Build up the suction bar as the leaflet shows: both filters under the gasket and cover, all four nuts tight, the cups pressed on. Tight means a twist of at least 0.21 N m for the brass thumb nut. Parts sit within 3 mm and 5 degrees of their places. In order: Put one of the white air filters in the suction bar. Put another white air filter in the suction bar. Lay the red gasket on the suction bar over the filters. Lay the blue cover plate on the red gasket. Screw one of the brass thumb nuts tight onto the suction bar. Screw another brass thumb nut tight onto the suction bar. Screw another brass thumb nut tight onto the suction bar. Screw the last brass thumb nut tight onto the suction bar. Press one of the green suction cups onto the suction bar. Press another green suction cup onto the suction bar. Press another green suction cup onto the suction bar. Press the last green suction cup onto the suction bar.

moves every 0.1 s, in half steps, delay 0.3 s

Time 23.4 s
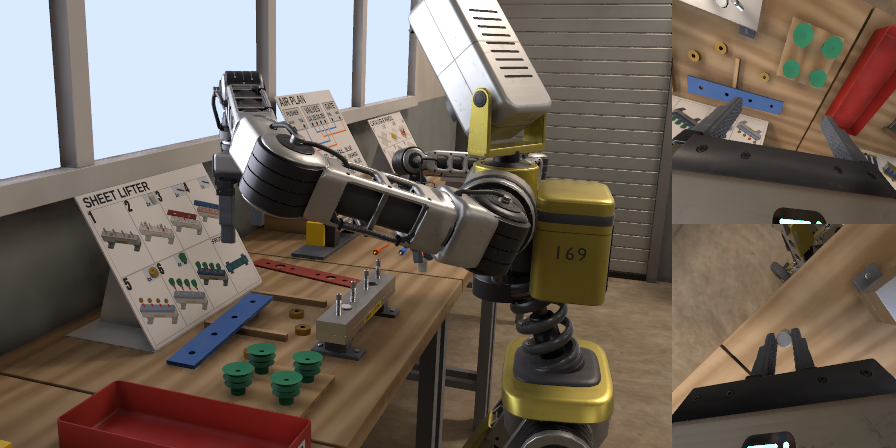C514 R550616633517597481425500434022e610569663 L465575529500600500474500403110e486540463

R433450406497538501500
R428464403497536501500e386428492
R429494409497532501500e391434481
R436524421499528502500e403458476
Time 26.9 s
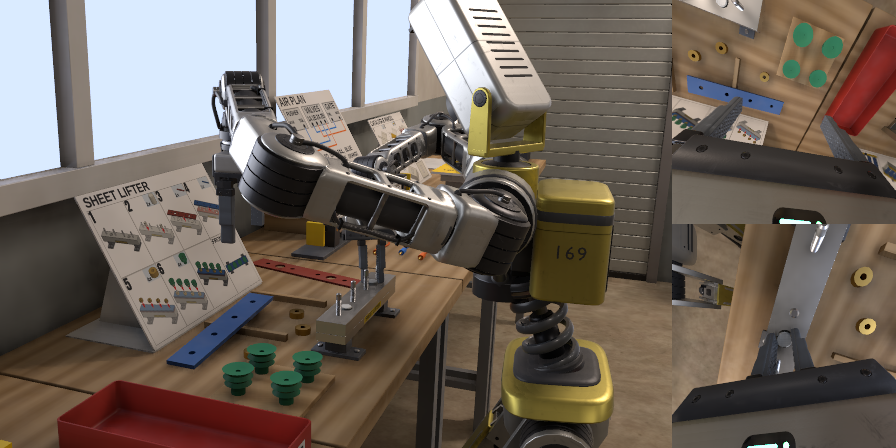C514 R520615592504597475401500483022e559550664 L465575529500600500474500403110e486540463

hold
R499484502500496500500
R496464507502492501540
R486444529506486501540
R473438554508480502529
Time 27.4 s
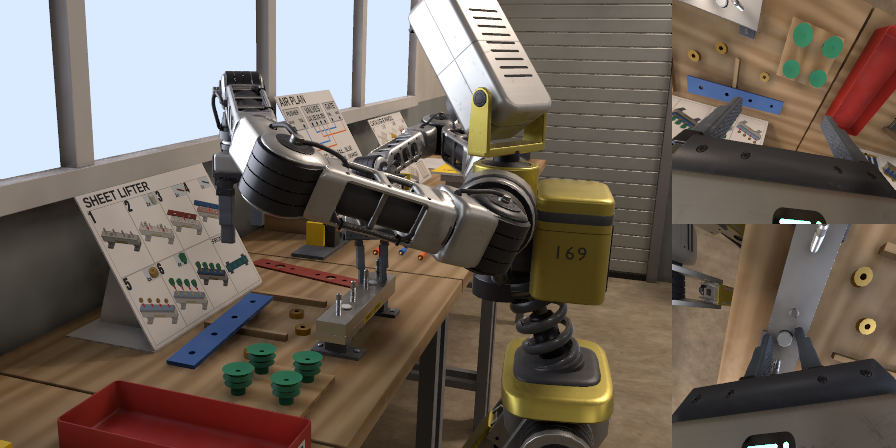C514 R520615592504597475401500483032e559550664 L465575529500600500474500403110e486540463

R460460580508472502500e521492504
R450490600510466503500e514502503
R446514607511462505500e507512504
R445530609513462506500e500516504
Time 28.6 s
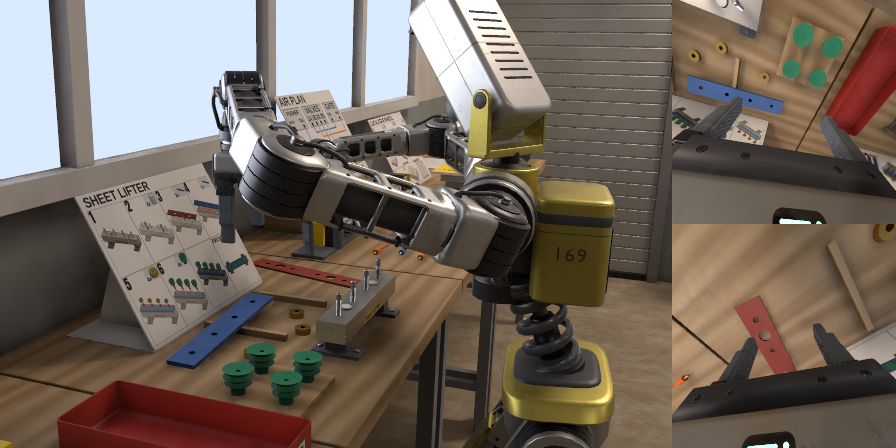C514 R493615644504600495433499426078e561553665 L465575529500600500474500403110e486540463

R479534537
R490524520
R496512507
hold
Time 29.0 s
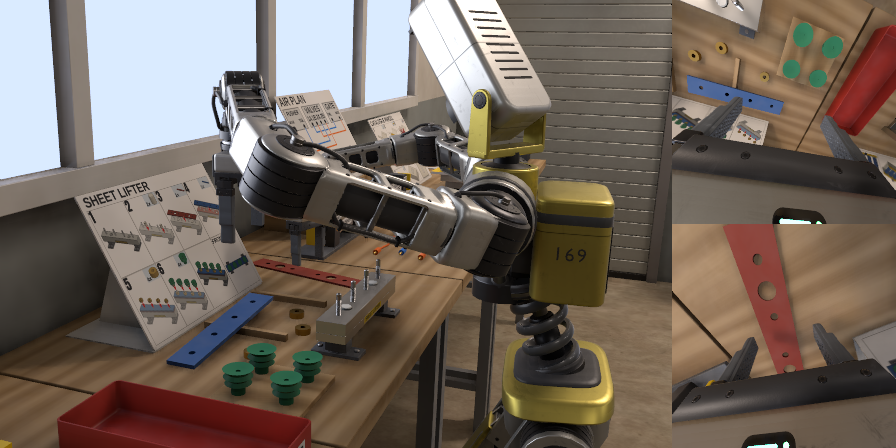C514 R485625660501600499444500417078e555557664 L465575529500600500474500403110e486540463

R500502500
hold
R500502500
R500506500
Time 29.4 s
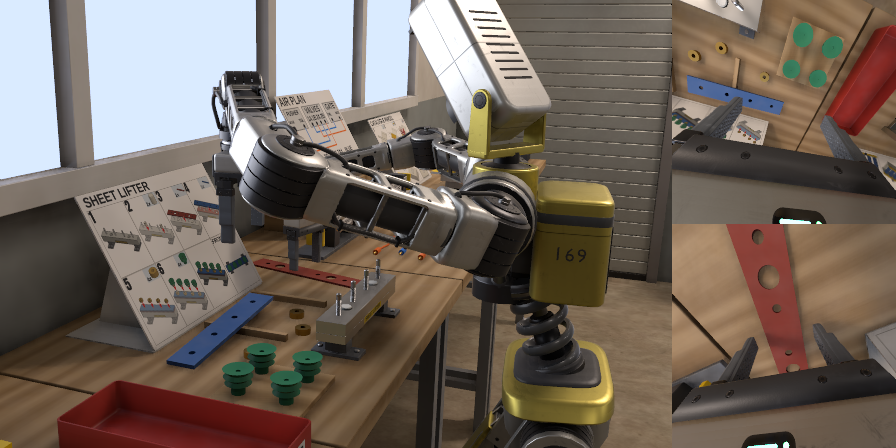C514 R483629664500600500444500417078e554558664 L465575529500600500474500403110e486540463

R499512502
R499514502
R500514500
R500510500
R499508502
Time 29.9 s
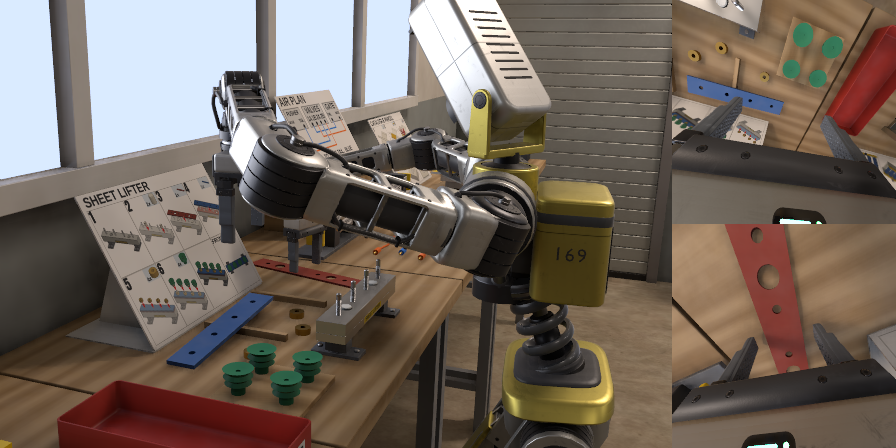C514 R483631664500600500444500417078e554559663 L465575529500600500474500403110e486540463

R499506502
R500504500
hold
hold
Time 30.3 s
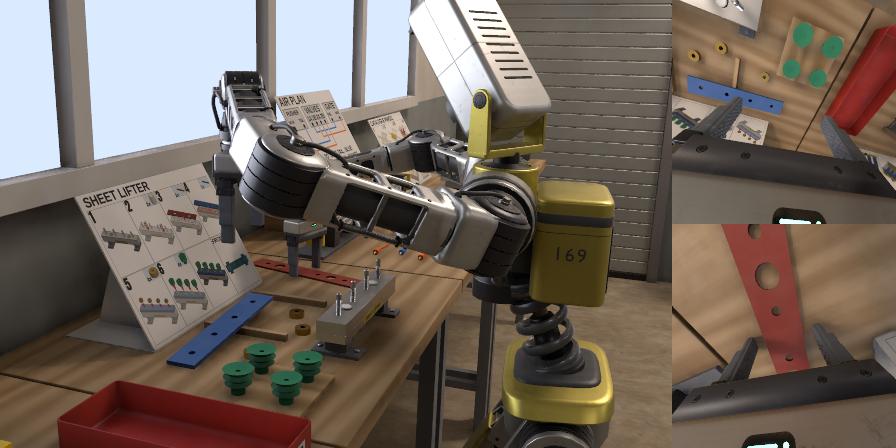C514 R483633664500600500444500417078e553560663 L465575529500600500474500403110e486540463

R500500500500500500468
hold
hold
hold
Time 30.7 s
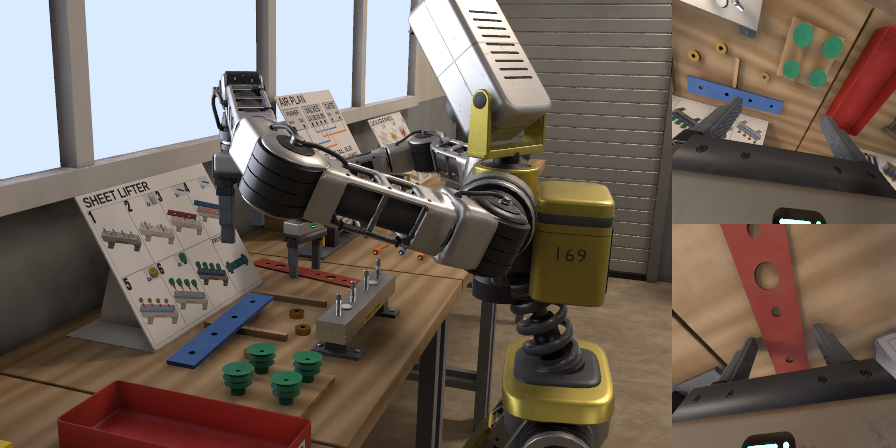C514 R483634664500600500444500417076e553560663 L465575529500600500474500403110e486540463

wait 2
R501482498500504500490
R503460490500510500500
R510438467500522500500e514468503
R518426442500532500500
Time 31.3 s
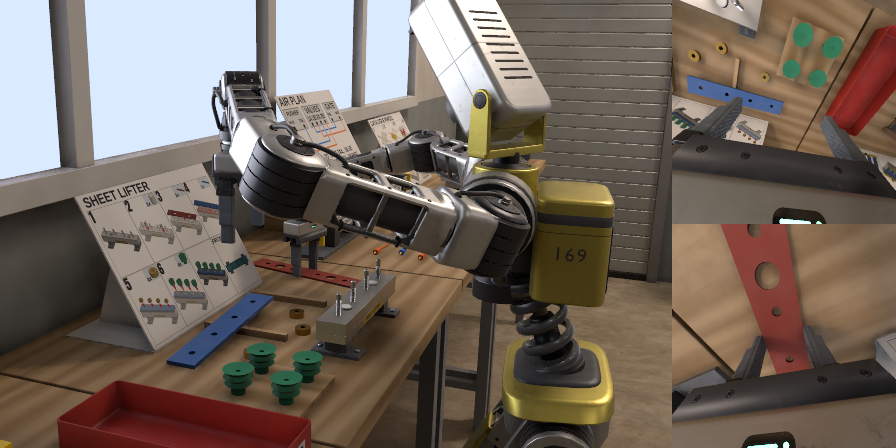C514 R483633664500600500444500417053e553560663 L465575529500600500474500403110e486540463

R527426420501540498500
R535434403498548499500
R540444393498554499500
R543452387498556499500
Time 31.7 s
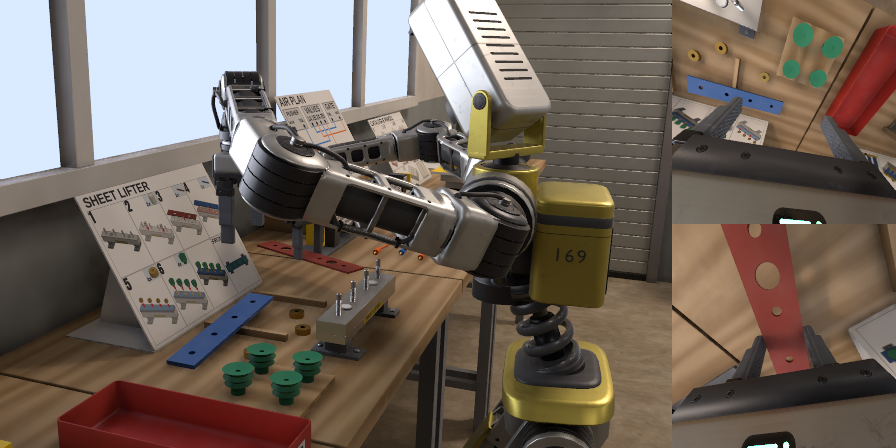C514 R486619655499600501429500430053e557554664 L465575529500600500474500403110e486540463

R539458386498556499500
R539464386498558499500e479466485
R540468384498558499500e468460479
R541472382498556499500e458460472
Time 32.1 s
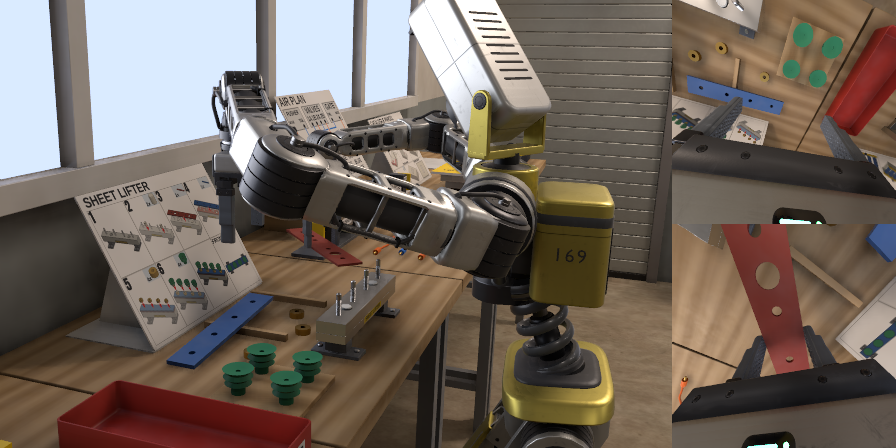C514 R495607631499600501407499464053e560549664 L465575529500600500474500403110e486540463

R540480379498552499500e449460463
R538488378498548499500e441460453
R538494383498540499500e438460445
R536500393498532499500e441462439
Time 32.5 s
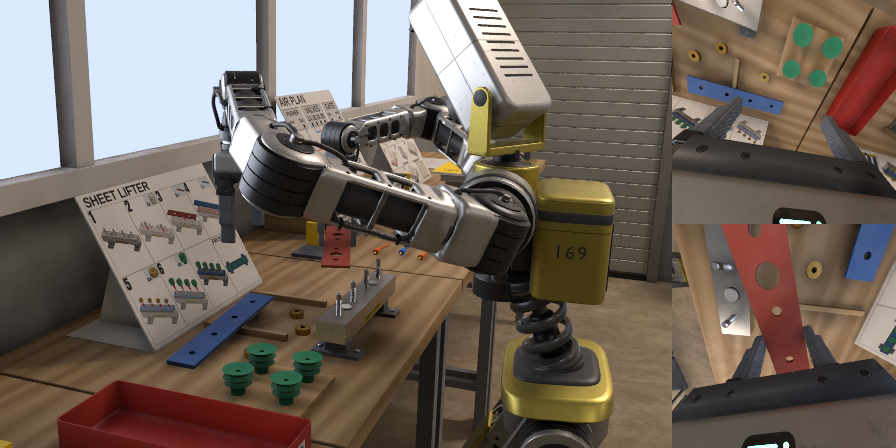C514 R503601606499600501400499507053e553541660 L465575529500600500474500403110e486540463

R529508416498520499500
R519514440
R512516463
R506516483
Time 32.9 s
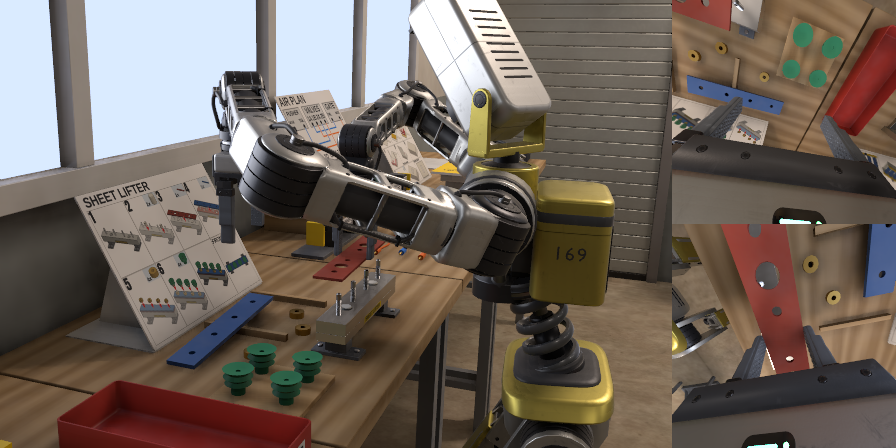C514 R510600584499600501405499532053e540532648 L465575529500600500474500403110e486540463

R503510495
hold
hold
R498500499
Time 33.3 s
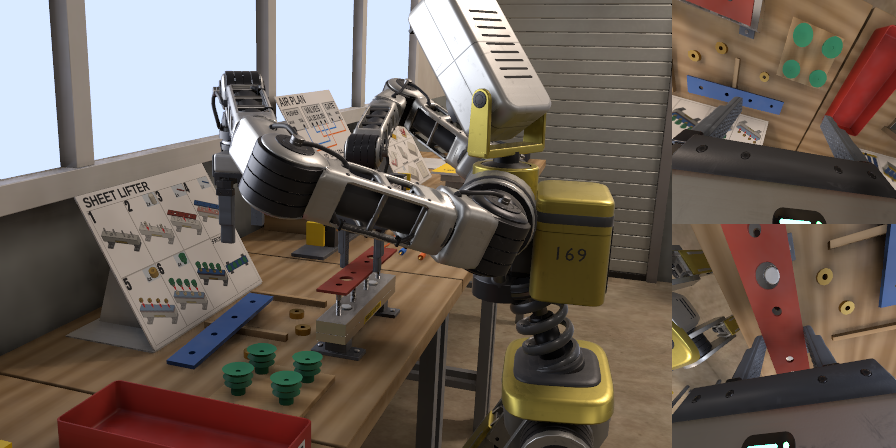C514 R513603575500600500406500535053e534531642 L465575529500600500474500403110e486540463

R498504499
R498506499
R499508502
R499508502
R500510500
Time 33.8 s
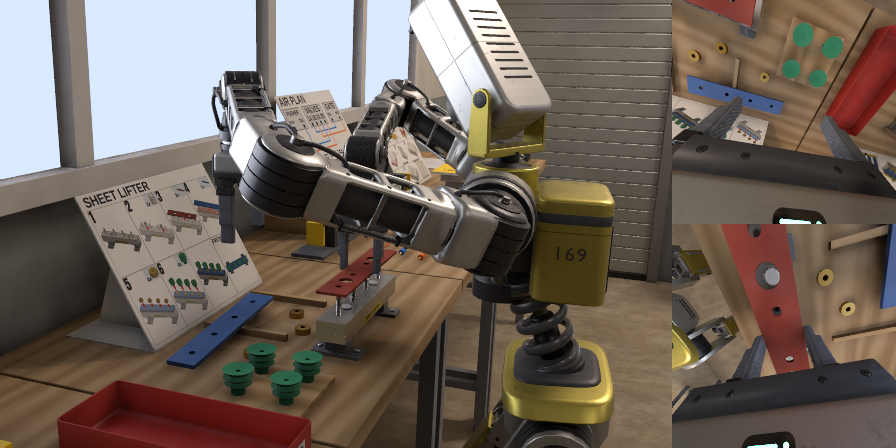C514 R513604575500600500406500535053e534531642 L465575529500600500474500403110e486540463

R500510500
R502510501
R502510501
R500510500
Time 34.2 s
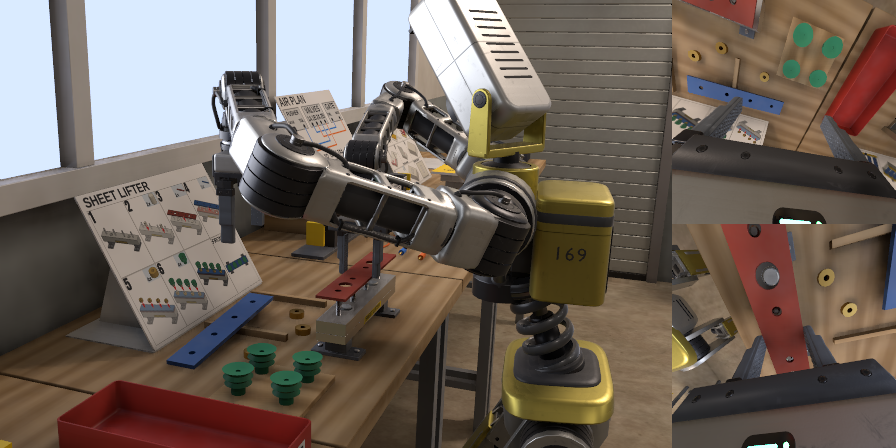C514 R513606575500600500406500535053e533532642 L465575529500600500474500403110e486540463

R500510500
R500510500
R500510500
R500510500
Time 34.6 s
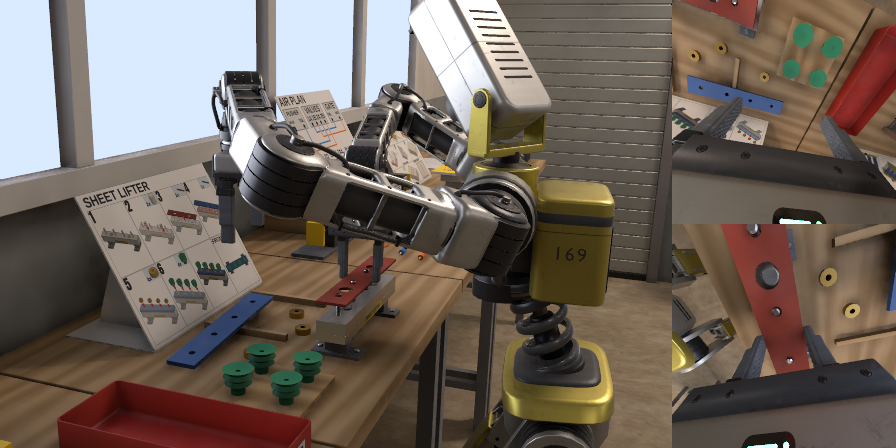C514 R513609575500600500406500535053e532533642 L465575529500600500474500403110e486540463

R500510500
R500510500
R500510500
R500510500
